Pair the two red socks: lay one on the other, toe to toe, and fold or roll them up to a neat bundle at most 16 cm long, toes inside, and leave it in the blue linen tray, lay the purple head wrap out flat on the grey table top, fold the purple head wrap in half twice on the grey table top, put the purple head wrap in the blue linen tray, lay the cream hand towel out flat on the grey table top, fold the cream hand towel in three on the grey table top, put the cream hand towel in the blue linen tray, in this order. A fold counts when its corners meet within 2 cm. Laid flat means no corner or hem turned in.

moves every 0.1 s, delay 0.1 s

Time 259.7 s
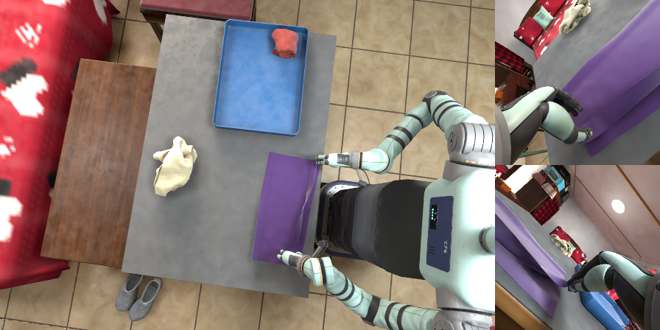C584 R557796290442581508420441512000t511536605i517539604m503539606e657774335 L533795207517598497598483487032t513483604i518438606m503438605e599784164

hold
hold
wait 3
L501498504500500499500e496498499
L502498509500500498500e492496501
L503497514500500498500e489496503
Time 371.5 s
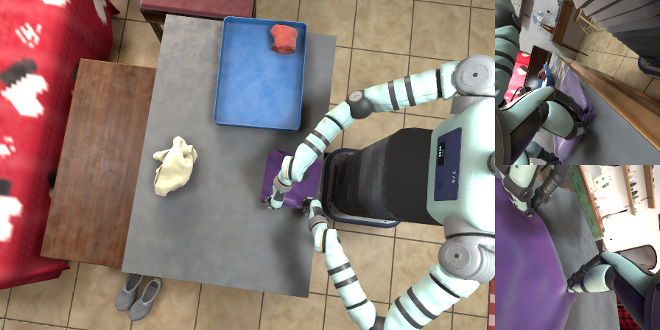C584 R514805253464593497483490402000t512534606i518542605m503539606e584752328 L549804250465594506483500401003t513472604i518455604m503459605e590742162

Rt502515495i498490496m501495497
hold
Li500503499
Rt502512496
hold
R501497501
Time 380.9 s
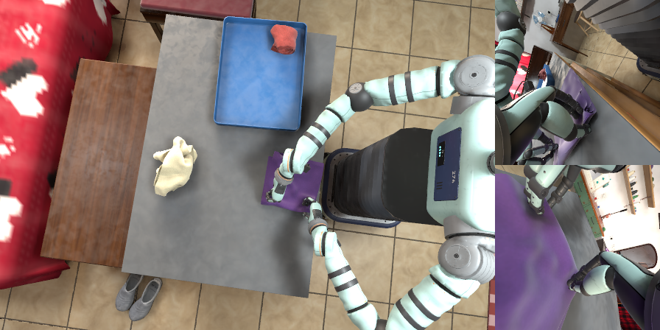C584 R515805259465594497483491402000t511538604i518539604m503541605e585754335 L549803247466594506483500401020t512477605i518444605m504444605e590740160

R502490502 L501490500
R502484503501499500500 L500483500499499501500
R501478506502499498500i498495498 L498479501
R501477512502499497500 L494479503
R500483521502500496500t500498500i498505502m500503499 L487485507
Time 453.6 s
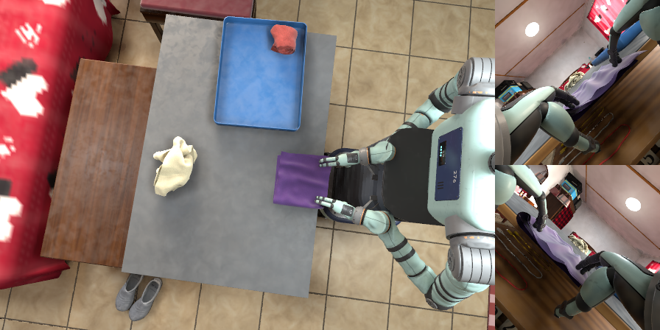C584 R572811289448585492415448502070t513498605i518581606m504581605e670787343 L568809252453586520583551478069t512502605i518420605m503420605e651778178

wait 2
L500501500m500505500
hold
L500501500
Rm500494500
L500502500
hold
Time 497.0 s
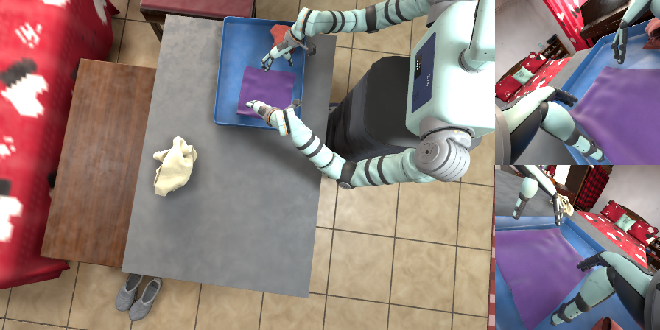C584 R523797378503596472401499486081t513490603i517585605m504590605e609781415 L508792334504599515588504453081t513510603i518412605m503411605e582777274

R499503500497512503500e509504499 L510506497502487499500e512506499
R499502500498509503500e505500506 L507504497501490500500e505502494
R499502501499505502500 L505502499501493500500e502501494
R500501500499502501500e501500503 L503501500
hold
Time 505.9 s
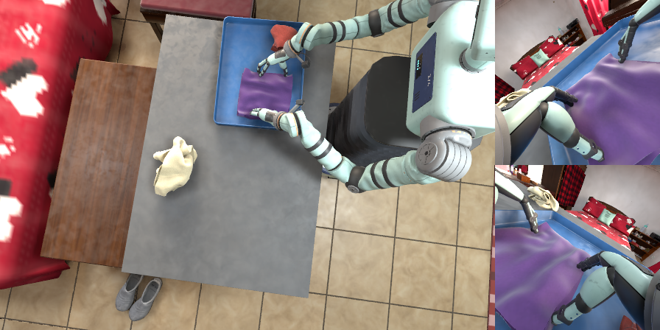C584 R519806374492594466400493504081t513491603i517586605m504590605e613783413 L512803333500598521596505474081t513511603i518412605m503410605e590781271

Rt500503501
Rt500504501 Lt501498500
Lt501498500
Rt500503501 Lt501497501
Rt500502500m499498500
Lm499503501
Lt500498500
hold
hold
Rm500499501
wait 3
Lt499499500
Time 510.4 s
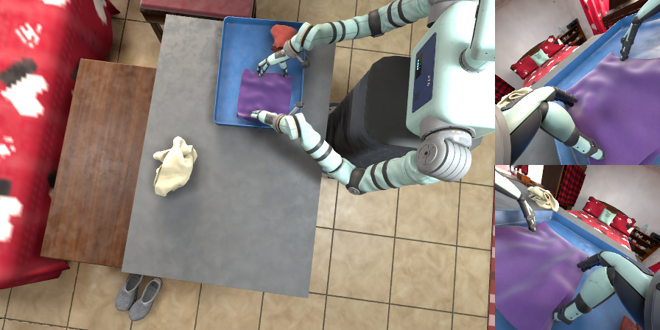C584 R519806374492594466400493504081t513494603i517587605m503590605e613783413 L512803331500598521596505474081t513511603i518412605m504410605e590781270

hold
hold
R501495500 L500494500t499500500m499502501
R501489501 L500487500t500499500
R501485501t500497500 L501484500t500499501m500500501
R503485502t500496501m500501500 L502483501500500499500m501498500
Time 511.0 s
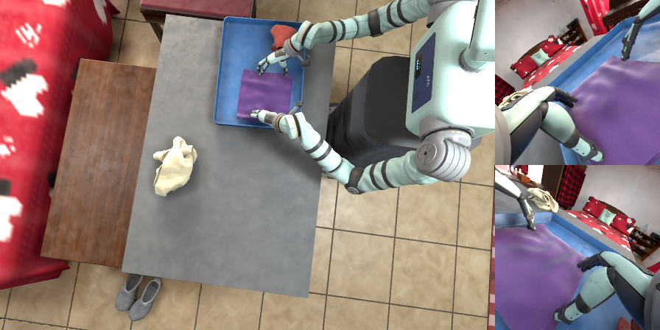C584 R519803374492594466400493504081t512494603i517587605m503589605e613783413 L512800331501598521597505474081t512511603i518412605m502413606e589781270

R505485503t500496500 L502483501
R505487503 L501484501
R503492502 L500490501
hold
R501498500 L501499500
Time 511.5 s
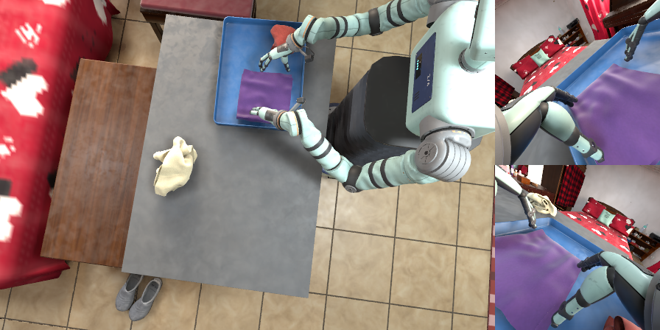C584 R520798376492594466400493504081t512489603i517587605m503590606e612783414 L512793331502598521597504474081t512511603i518412605m503411606e587780272

hold
R501499500501500500500
R502500501504501499500 L501499498497499501500
R503501502507503498500 L501500497493497502500
R504502503510505497500e494497501 L502501496489496502500
R504504505513506497500e491495505 L502502494486496502500
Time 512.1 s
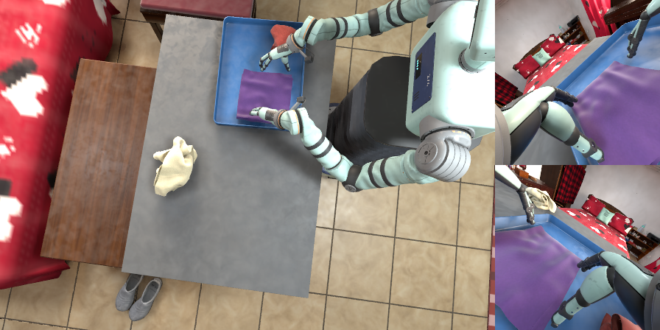C584 R521798377493596472400495506081t512490603i517587605m503590606e612783413 L512794330500599516597504476081t512511603i518412605m503411606e587780273

R504507505513506496500 L501505495486497502500
R503510504512505496500 L501509495488497502500
R502511501508503498500 L501511496492498501500
R502510499 L501511498
R501507499 L501509500
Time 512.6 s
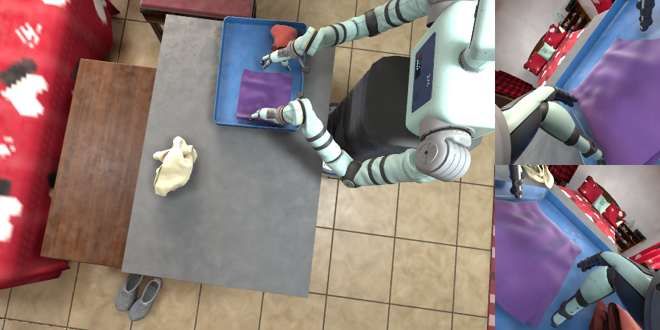C584 R522804380497600493401498515081t512490603i517587605m503590606e609782412 L512798327497600493598502481081t512511603i518412605m503411606e587780276

R501504500 L501505500
L501501500
hold
hold
R501500499501500500500 L501500501500500501500
R501500499503500501500 L501501501
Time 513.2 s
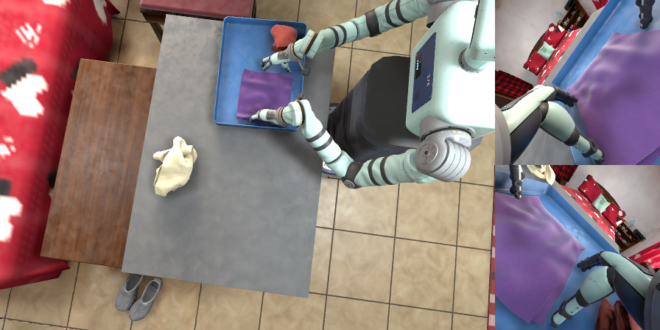C584 R522806380497600493401498515081t512490603i517587605m503590605e610782412 L512801327497600493598502481081t512511603i518412605m503411606e587780275

R501500499503499501500 L501502501500500501500
R501500499503499501500 L501501502
hold
L501499500
Rm501499499
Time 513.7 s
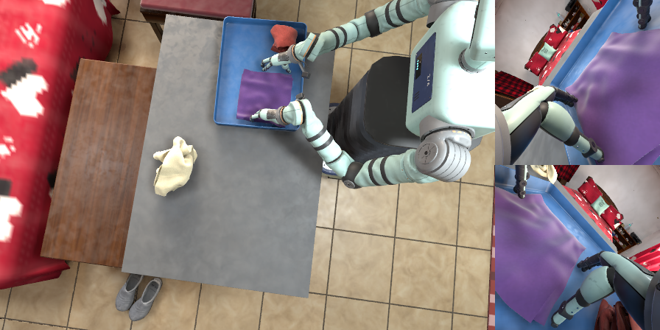C584 R522806380495600498401496514081t512489603i517587605m503590605e610782412 L512802328496600493598503481081t512511603i518412605m503411606e587780275

Rt501500500
L501499500
L501500500
Rm500501500 L501501500
Rm500501501 L501501499
L501502499
Lt501500500
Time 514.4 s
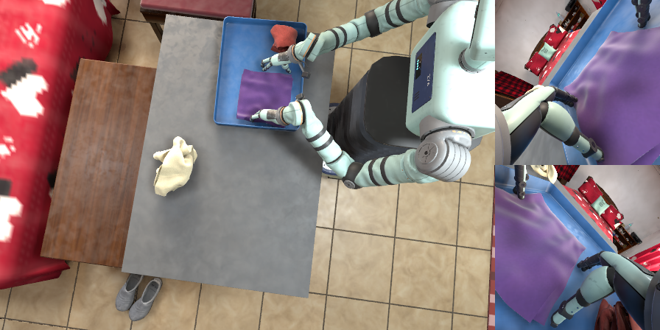C584 R522806380496600498401496514081t513489603i517587605m504590605e610782412 L512803328496600493598503481081t512511603i518411604m503411606e588780275

Li500499500
L500501499
Rm499499500
Lt501499500
hold
Li500501500
Lm500500499
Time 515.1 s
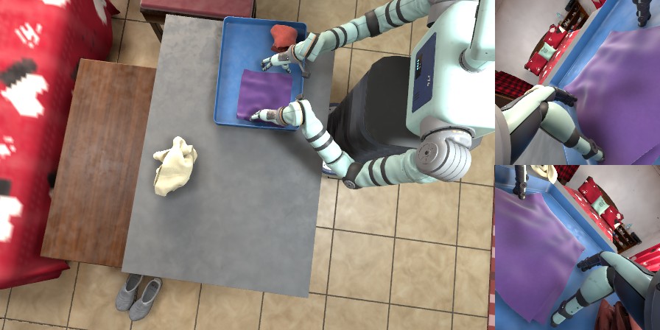C584 R522806380495600498401496514081t513489603i517587605m503590605e610782412 L512803328496600493598503481081t513511603i518410604m503410606e588780274

hold
L501500500t500498501
L501500501t500498500
L501500503i499502501
L501500504t501497500m500500501
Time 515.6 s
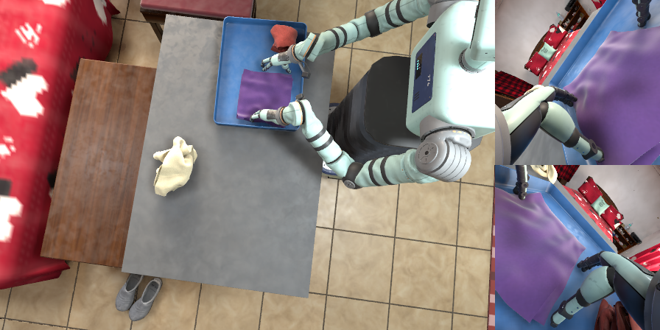C584 R522806380495600498401496514081t513489603i517587605m503590605e610782412 L512803328496600493598503481081t512511603i518410604m503411605e588780275

L501500504
Rm501499500 L502500503t502496501
L502500503t502496501i501502500
L501500504501500500500t503495502m501500500
hold
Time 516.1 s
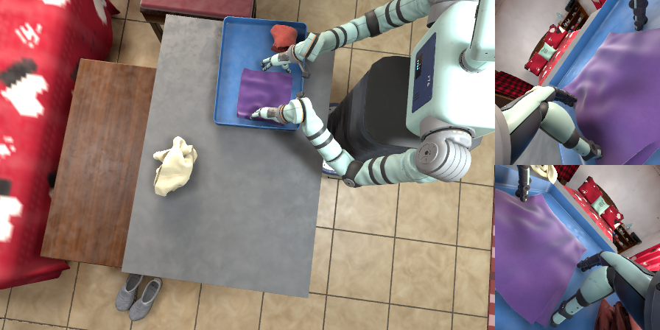C584 R522806380495600498401496514081t513489603i517587605m504589605e610782412 L513803330496600493598503481081t512508603i517411604m503410606e588780276

L501501502t503497501i501502500
Lt503498500i501503501
Rm500501500 Lt503499500i501504502
Lt503499500i500506502
Li500507502
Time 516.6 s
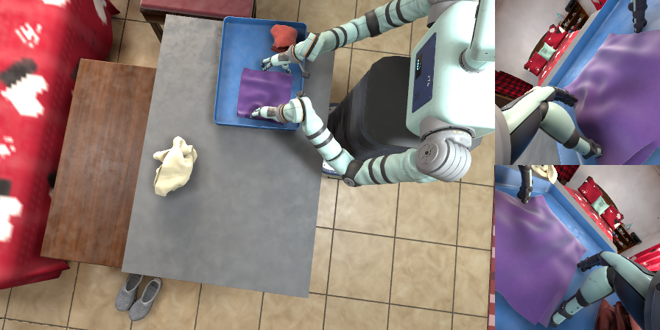C584 R522806380495600498401496514081t513489603i517587605m504589605e610782412 L513803330496600494598503481081t513507603i518412604m504410605e587780277

Li500508502
hold
Rm499500500 L501501500i500508501
Li500507501
Li500507501m500499499
Li500506501
Li500507501
Lt501499500i500507502
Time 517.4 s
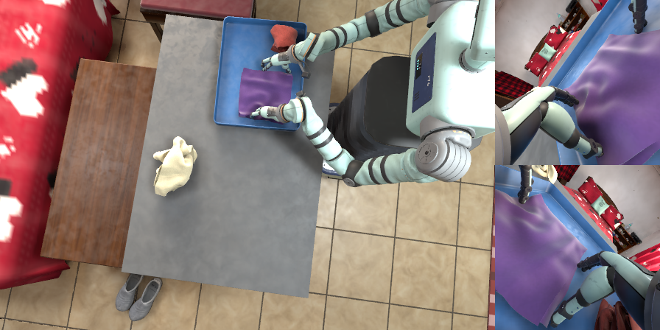C584 R522806380495600498401496514081t513489603i517587605m503590605e610782412 L512803331495600494598504481080t514507603i518418606m504410605e587780276

Li499508502m500500501
Rm501500500 Lt500499500i500507502
Li500506501
hold
Li500504500
Li500503500
Lt499500500
hold
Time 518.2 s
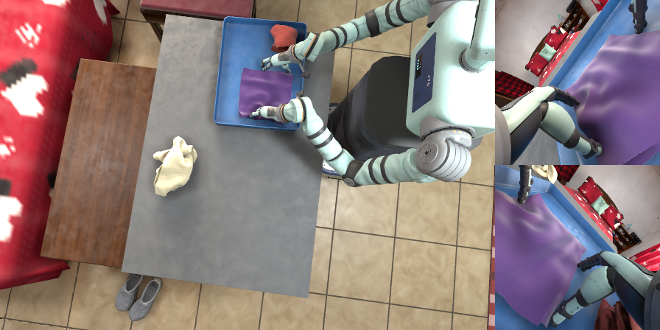C584 R522806380495600498401496514081t513489603i517587605m504590605e610782412 L512803331495600494598504482079t514506603i517420606m504410606e588780276

Li500503501
Rm499499500
hold
hold
Li500503500
Rm501500500 Li500502500
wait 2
Lt499499500
hold
Lm500501500
hold
Lm499501499
L501501500
L501501501
L501501502
Rm499500500 L501501502500500499500i501503501m501499501
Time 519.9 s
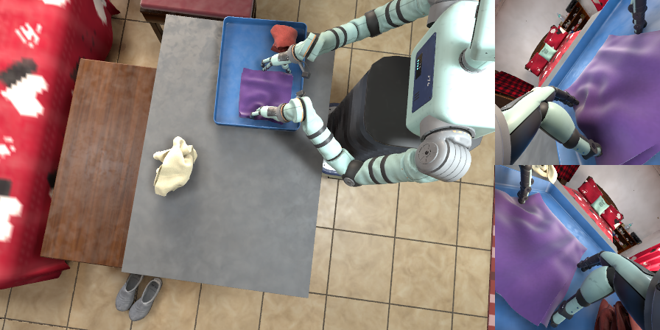C584 R522806380495600498401496514081t513489603i517587605m504589605e610782412 L513803331495600494598504482078t513506603i517419606m503411605e588780277

L501500503
L501500504500500498500
L501501503t501501500
L501501503t500504500i501502500
L501501502500501499500t500505500i501501500
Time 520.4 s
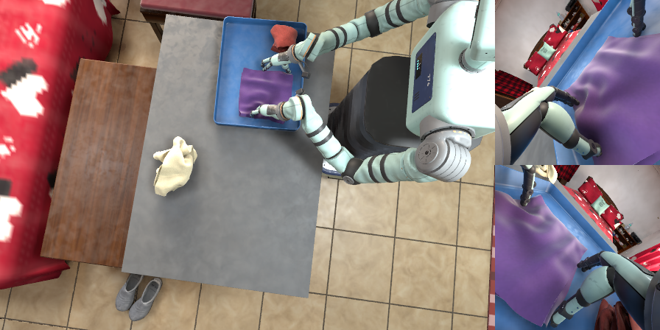C584 R522806380495600498401496514081t513489603i517587605m503589605e610782412 L513803332496600494598502482079t513506603i517420606m504410606e587780278

L501501501
Lm500501499
L501501501500500499500
Li501501500
hold
Li502500500
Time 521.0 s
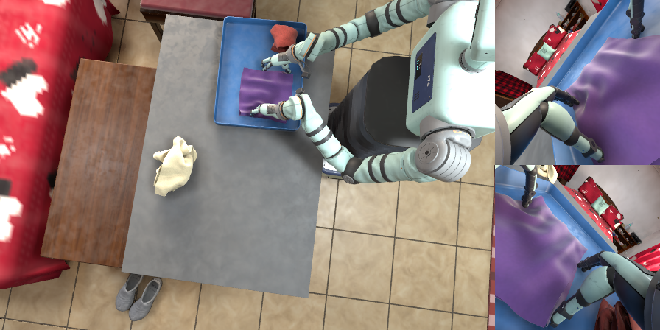C584 R522806380495600498401496514081t513489603i517587605m503589605e610782412 L512803333497600495598502482081t512511603i517420606m503411605e587780279

hold
Li501501500
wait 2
Li501503501m500500501
hold
Lm500499501
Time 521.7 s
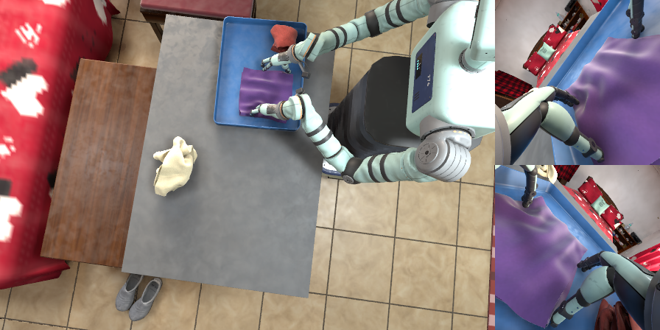C584 R522806380495600498401496514081t513489603i517587605m503589605e610782412 L512803333497600495598502482081t512511603i518419606m503411605e587780279

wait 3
Li500503501
hold
Li500503500
Li500502500m500500499
hold
Rm501500500 Li501501500
Rt499500500
hold
hold
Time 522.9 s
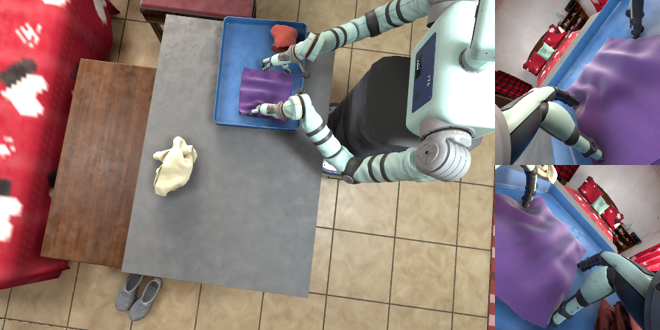C584 R522806380495600498401496514081t512489603i517587605m504589605e610782412 L513803333497600495598502482081t512511603i518419606m503410605e587780279

Li500503501
Lm500500501
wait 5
Li501502500
Lm500501499
hold
hold
Rm499501500
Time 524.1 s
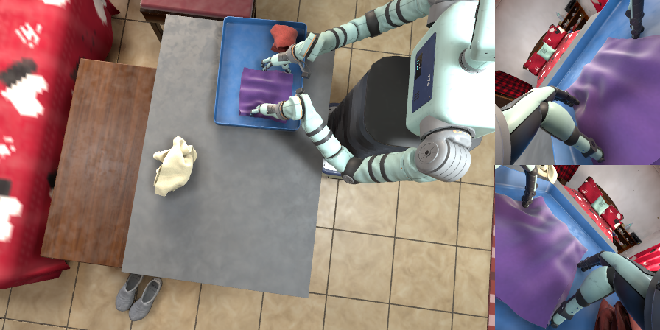C584 R522806380495600498401496514081t512489603i517587605m504589605e610782412 L512803333497600495598502482081t512511603i517420606m503411605e587780279

Li501503501
Lm500499501
Rt501500500
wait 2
Li500503500
hold
Li500502500
Lm500500499
Li500503501
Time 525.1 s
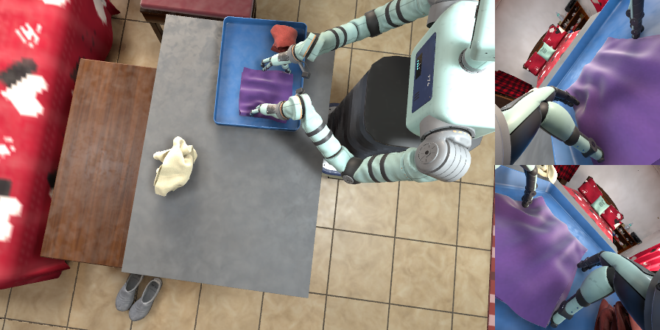C584 R522806380495600498401496514081t513489603i517587605m503590605e610782412 L512803333497600495598502482081t512511603i517420606m503410606e587780279

hold
hold
hold
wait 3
R501499500498501501500m501500500 L501494500500501499500i501502500e494497496
R501498501496501501500 L501487500501502499500e489494492
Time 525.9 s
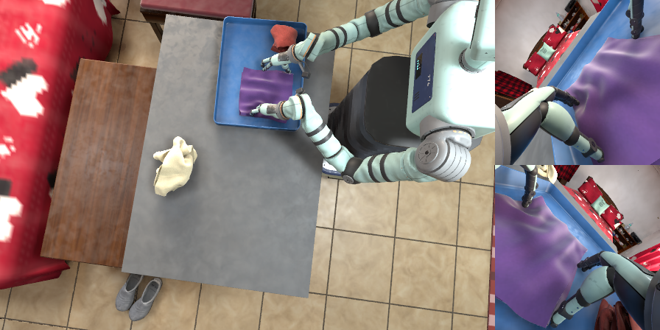C584 R522806380495600498401496514081t513489603i517587605m503590605e610782412 L513803333497600495598502481081t512511603i517420606m503410605e587780279

R501498501495500502500 L501483500501503499500i501498500m500500501
R502498500495500502500 L501482501501503499500i500491499
L501489501i500490498
R501499500
L501498500i500496499
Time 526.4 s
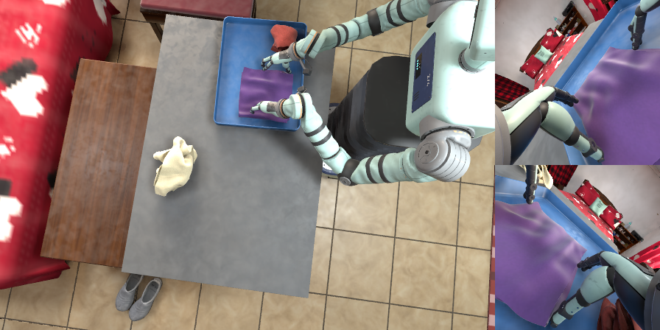C584 R523806380493599491401494515081t513489603i517587605m504590605e612783414 L513796334498600496597501477081t512511603i518413605m503410606e584778277

hold
L501498500500501500500t500497501i500505501m500503500
R501498500499500500500t500501500 L503497502500504500500t500495501i500505501m500505499
R501498500498500501500 L505496504501507500500i500505501m500505500
R501499500498500501500 L507496506501511501500t500495501i500501499m500505500
R501499500498500501500 L508496508501514501500t500494500i500499499m500506500e495496488
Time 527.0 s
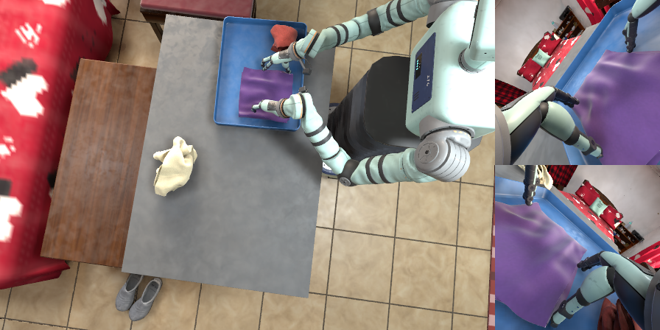C584 R522806380493599489401494515081t513489603i517587605m504590605e612783414 L514796335498600497596501472077t512506604i518419607m503414605e583778276

R502499501497500501500 L509496510502516500500i500497498
R502499501497499501500 L510496510502516500500t500496500m500505500
R501499500497499501500 L510497511501516500500t500495500i500496498m500505500
R501499500497500501500 L509497511501516500500t500495500i500492498m500505500
R501499500497500501500t499500500 L508497511502515500500t500495500m500505500
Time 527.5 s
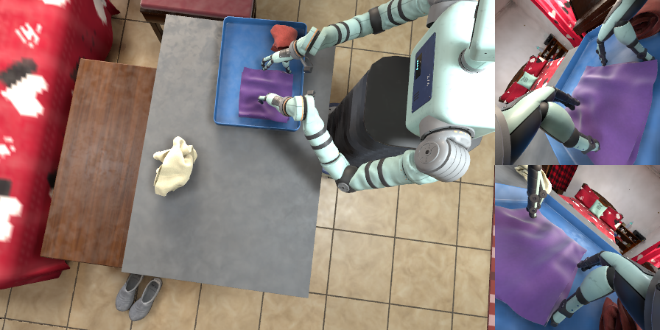C584 R523806380491598484401493514081t513490603i517587605m504590605e614783416 L518794341496600500584503445066t513500604i518421607m503422605e581776271

R501498500497500501500e501499506 L509498511502515500500t500495500m500505500
R501498500497500501500 L510498512501516500500t500495500m500505500
R501498500498500501500 L509498513501516500500t500495500m500505500
R501498500498500501500 L509499512501515500500t500496500m500505500
R501499500497500501500 L509498512501515500500t500496500m500505500
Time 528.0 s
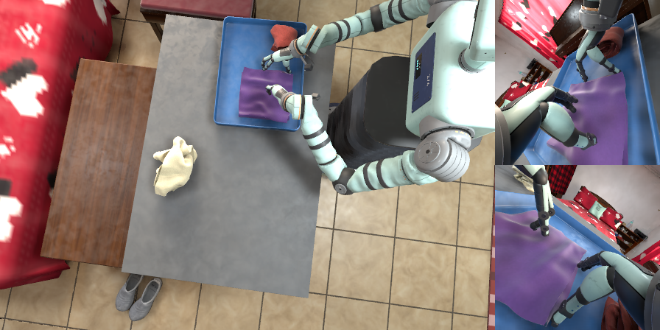C584 R523806380490597479401493515081t513490603i517587605m504590605e615783418 L523794348496600503563505423058t513492604i518413605m503429605e578774269

R502499500497500501500 L509498513501516500500t500496500m500505500
R502498501497499501500 L509498514500516500500t500496500m500505500
R501498501497499501500 L509498514500516500500m500505500
R501499501498500501500 L508500514500515499500t500497500m500505500
R501499500498500501500 L508500514500515499500t500497500m500505500
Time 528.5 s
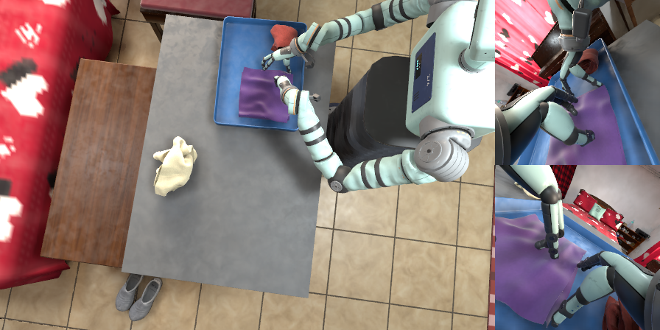C584 R523806380488596474401492514081t512490603i517587605m504590605e616783419 L527794356497600504537505407049t513487605i518413605m503437605e573771271

R501498500497500501500 L509500514500516500500t500497500m500505500
R501498500497500501500t501499500 L508501514501516500500t500497500m500505500
R501498500498500501500 L508502514501515500500t500497500m500505500
R501499500498500501500 L508503515500514500500t500497500m500505500
R501499500498500501500 L508504516500513500500t500497500m500505500
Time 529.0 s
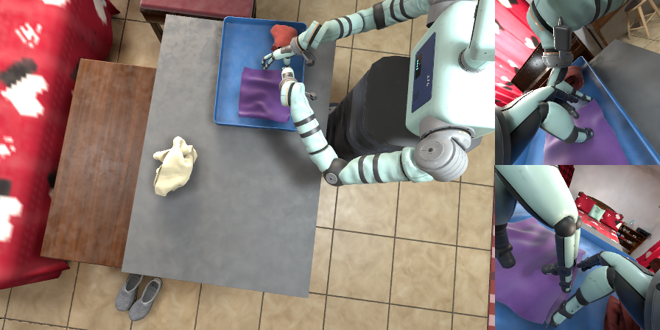C584 R523806380487594469402491515081t513489603i517587605m504590605e618783420 L532795365499600505508505400042t513483605i518413605m503444605e569767277

L508509514500508500500t500497500m500505500
R500498498499500500500t503502501 L507512511500504500500t500497500m500505500
Rt505503501 L505513508t500497500m500505500
Rt508504502 L503511505t500497500m500505500
Rt510505502 L502508504t500496500m500505500
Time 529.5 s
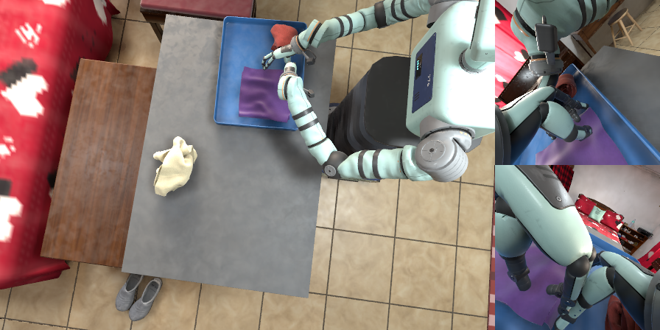C584 R523806380486593467401491514081t506487601i517587605m504590605e618783421 L534799371499600506495506400026t513479605i515429608m504452605e569767282

Rt512505503 Lt500496500m500505500
Rt513505503 L503503503t500496500
Rt513505502 Lt500495500
Rt514504502
Rt513503501 Lt500495500
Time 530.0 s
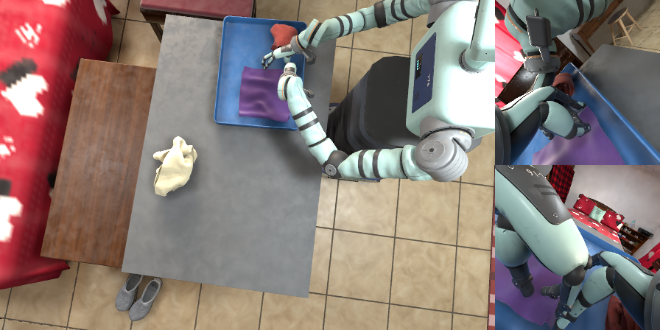C584 R523806380487593467401491514081t506488601i517587605m504590605e618783422 L534800371499600506495506400017t513474605i515430608m504458605e569767283

Rt515502501 Lt500495500
Rt515501500 Lt500495500
Rt516500500 Lt500495500
Rt514500500 Lt500495500
Rt512501500 Lt500498499i501487497m500501499
